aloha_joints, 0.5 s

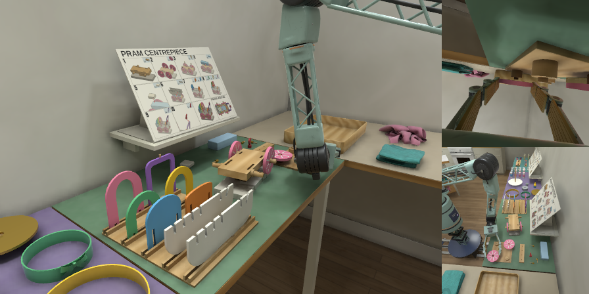R joints 8 70 125 -115 82 14, 657 -390 55, 25 -94 -24, 97 25 0, 94. Torso joints 192. Base. Camera 302 731 462, 57 -75 -34, -80 -61 0
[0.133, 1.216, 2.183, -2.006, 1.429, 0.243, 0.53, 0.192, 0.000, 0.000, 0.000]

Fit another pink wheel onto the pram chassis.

[0.116, 1.027, 2.289, -1.976, 1.389, 0.283, 0.49, 0.192, 0.000, 0.000, 0.000]
